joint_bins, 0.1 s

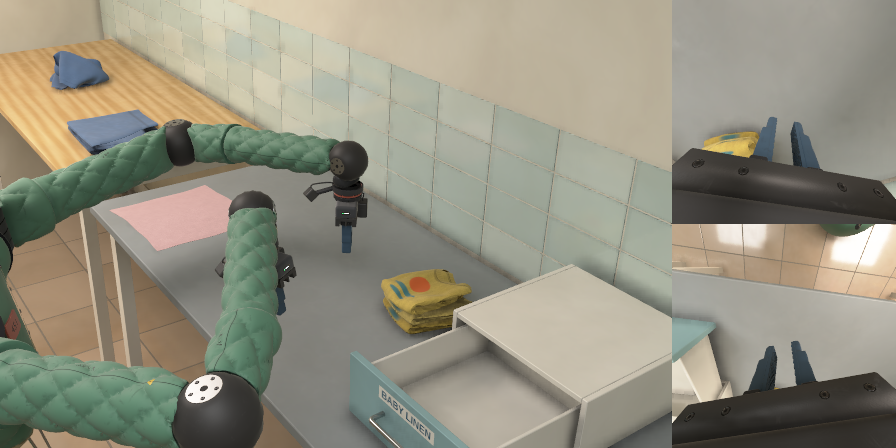R joints 106 47 -89 123 97 -90 39, 642 -128 160, 17 4 -98, -60 79 -7, 22. L joints 98 34 -87 86 96 -97 32, 872 135 125, 0 0 -100, 36 93 0, 21. Torso joints 461. Base. Camera 363 -1455 1020, 26 85 -45, 96 -29 1

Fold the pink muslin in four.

128 120 127 126 131 127 143 51 129 128 126 128 129 129 133 50 128 128 128 128
